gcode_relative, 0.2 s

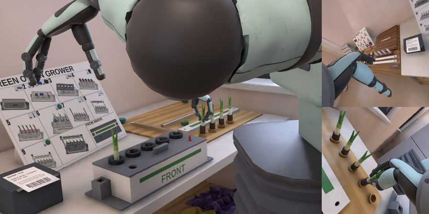R 171 -515 72, 0 -1 -100, -90 43 0, 1, tips 13 34 102, 20 47 104, 4 48 104. L 457 114 335, 0 0 -100, -100 0 0, 81, tips 13 10 103, 18 -89 104, 3 -90 105. Base. Camera 327 679 421, -2 -97 -25, -100 3 -5

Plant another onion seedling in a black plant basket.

T1 G91 G1 X0.5 Y0.5 Z8.4 A0.0 B0.0 C0.0 S0.0
T1 M100 (thumb) 0.1 2.3 -1.9
T1 M100 (index) -0.5 -2.6 -0.4
T1 M100 (middle) -0.5 -2.3 -2.1
